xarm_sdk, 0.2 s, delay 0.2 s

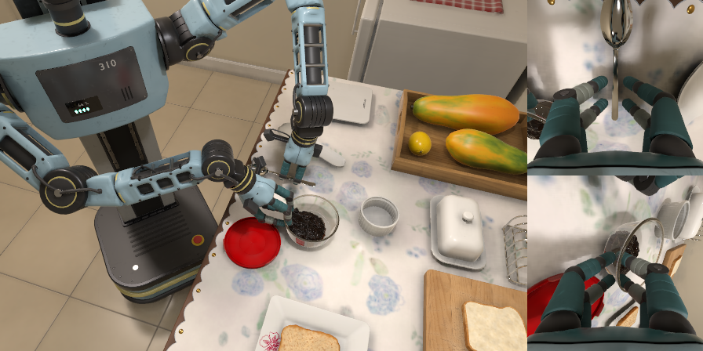R 478 280 792, 41 52 -75, 46 59 66, 0, tips 19 -7 130, 19 9 131, -19 9 131, -19 -7 130. L 368 361 781, -10 -11 -99, -74 68 0, 19, tips 19 18 131, 19 -17 131, -19 -18 131, -19 19 132. Camera 870 12 1543, -54 29 -79, 46 89 1
right.set_servo_cartesian([478.2, 280.3, 792.3, 138.4, 0.0, 142.0])
right.set_gripper_position(0)
right.move_thumb(18.8, -6.6, 130.1)
right.move_index(18.6, 8.8, 131.0)
right.move_middle(-18.6, 9.1, 130.9)
right.move_ring(-18.6, -7.0, 130.1)
left.set_servo_cartesian([367.7, 361.5, 781.3, -179.9, -8.7, -132.5])
left.set_gripper_position(147)
left.move_thumb(18.5, 18.1, 131.1)
left.move_index(18.6, -17.4, 131.3)
left.move_middle(-18.6, -18.2, 131.4)
left.move_ring(-18.6, 18.6, 131.5)

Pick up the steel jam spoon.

right.set_servo_cartesian([478.4, 280.2, 792.7, 138.1, 0.0, 142.0])
right.move_thumb(18.6, 6.4, 123.5)
right.move_index(18.6, -15.1, 117.3)
right.move_middle(-18.6, -14.8, 117.3)
right.move_ring(-18.6, 13.9, 117.9)
left.set_servo_cartesian([351.2, 344.2, 768.7, -180.0, -8.8, -133.0])
left.set_gripper_position(150)
left.move_thumb(18.5, 18.2, 130.7)
left.move_index(18.6, -17.8, 131.5)
left.move_middle(-18.6, -17.9, 131.4)
left.move_ring(-18.6, 18.2, 131.2)
